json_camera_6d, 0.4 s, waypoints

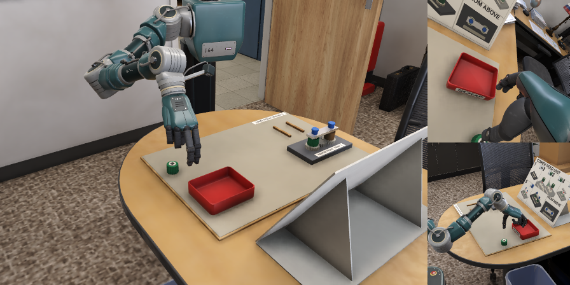R -65 18 899, -1 87 50, 34 47 -81, 81, tips 15 -2 124, 24 92 126, 6 96 125, -10 40 66, -22 39 60. Base. Camera 566, 1 -87 -49
{"arm": {"position": [-0.065, 0.018, 0.899], "rotation": [0.940, -0.162, 0.300, 0.341, 0.469, -0.815], "gripper": 0.081, "thumb": [0.015, -0.002, 0.124], "index": [0.024, 0.092, 0.126], "middle": [0.006, 0.096, 0.125], "ring": [-0.010, 0.040, 0.066], "little": [-0.022, 0.039, 0.060]}, "base": [0.000, 0.000, 0.000]}

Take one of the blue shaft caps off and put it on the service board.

{"arm": {"position": [0.022, -0.015, 0.927], "rotation": [0.916, -0.187, 0.355, 0.401, 0.454, -0.796], "gripper": 0.046, "thumb": [0.015, 0.018, 0.124], "index": [0.024, 0.073, 0.125], "middle": [0.007, 0.077, 0.125], "ring": [-0.010, 0.040, 0.067], "little": [-0.021, 0.039, 0.060]}, "base": [0.000, 0.000, 0.000]}
